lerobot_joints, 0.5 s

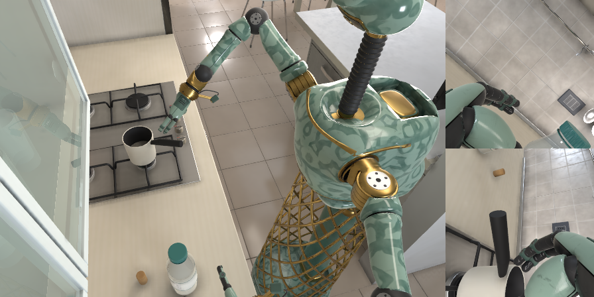R joints 153 44 -3 108 -117 6 19, 466 -282 188, 45 -24 -86, 61 79 9, 48, tips 13 10 105, 18 70 106, 4 72 105. L joints 84 72 51 98 -93 43 86, 468 231 168, 46 -89 0, -89 -46 3, 81, tips 13 11 103, 18 -89 104, 3 -90 106. Torso joints 780. Camera 491 481 910, -17 -64 -75, -97 26 0
{"right_j1.pos": 152.9, "right_j2.pos": 44.1, "right_j3.pos": -3.1, "right_j4.pos": 108.3, "right_j5.pos": -116.7, "right_j6.pos": 5.9, "right_j7.pos": 19.4, "right_grip.pos": 60, "right_thumb_x.pos": 12.8, "right_thumb_y.pos": 10.2, "right_thumb_z.pos": 104.9, "right_index_x.pos": 17.6, "right_index_y.pos": 70.2, "right_index_z.pos": 105.6, "right_middle_x.pos": 3.5, "right_middle_y.pos": 71.7, "right_middle_z.pos": 105.3, "left_j1.pos": 84.1, "left_j2.pos": 71.9, "left_j3.pos": 50.9, "left_j4.pos": 97.8, "left_j5.pos": -92.6, "left_j6.pos": 43.2, "left_j7.pos": 86.0, "left_grip.pos": 100, "left_thumb_x.pos": 12.9, "left_thumb_y.pos": 11.1, "left_thumb_z.pos": 103.0, "left_index_x.pos": 17.6, "left_index_y.pos": -89.2, "left_index_z.pos": 104.1, "left_middle_x.pos": 3.3, "left_middle_y.pos": -89.6, "left_middle_z.pos": 105.7, "t1.pos": 779.7}

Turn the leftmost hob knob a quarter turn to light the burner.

{"right_j1.pos": 138.9, "right_j2.pos": 35.3, "right_j3.pos": -25.4, "right_j4.pos": 89.9, "right_j5.pos": -124.5, "right_j6.pos": 41.1, "right_j7.pos": 45.2, "right_grip.pos": 68, "right_thumb_x.pos": 12.8, "right_thumb_y.pos": 5.7, "right_thumb_z.pos": 104.8, "right_index_x.pos": 17.6, "right_index_y.pos": 72.5, "right_index_z.pos": 105.5, "right_middle_x.pos": 3.5, "right_middle_y.pos": 73.2, "right_middle_z.pos": 105.4, "left_j1.pos": 83.9, "left_j2.pos": 71.5, "left_j3.pos": 50.9, "left_j4.pos": 97.4, "left_j5.pos": -92.5, "left_j6.pos": 43.3, "left_j7.pos": 86.2, "left_grip.pos": 100, "left_thumb_x.pos": 12.9, "left_thumb_y.pos": 11.4, "left_thumb_z.pos": 103.1, "left_index_x.pos": 17.4, "left_index_y.pos": -89.0, "left_index_z.pos": 104.4, "left_middle_x.pos": 3.3, "left_middle_y.pos": -89.7, "left_middle_z.pos": 105.6, "t1.pos": 780.4}
